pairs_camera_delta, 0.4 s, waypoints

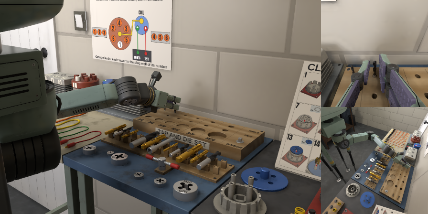R 43 -16 1177, 57 13 81, 79 19 -59, 18. Base. Camera 416, 1 -95 -30

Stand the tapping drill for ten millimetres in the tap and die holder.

position x=-14 y=-1 z=-17 rotation rx=-2.5 ry=-0.6 rz=+1.9 grip=-1 | base forward=+0 left=+0 turn_left=+0.0
